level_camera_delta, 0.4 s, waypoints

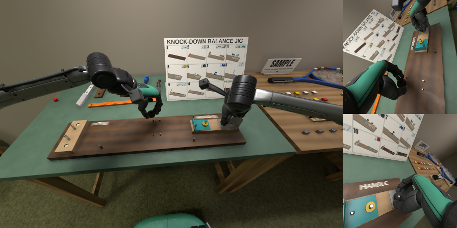R 217 361 324, 0 100 1, 63 -1 78, 24, tips 15 27 124, 24 65 125, 6 67 125, -10 43 56, -22 42 51. L -70 326 321, -1 100 0, -71 -1 -71, 23, tips 16 -27 125, 24 -64 125, 7 -66 126, -10 -41 61, -21 -40 56. Base. Head -5 38. Camera 433, 1 72 70, 100 -1 0

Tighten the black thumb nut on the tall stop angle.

R500500500500500500511t500495500i500507500m500504500r500498504l501498503 L500500500500500500485t500496499i500501500m500503499r500500499l500500500 B500500500
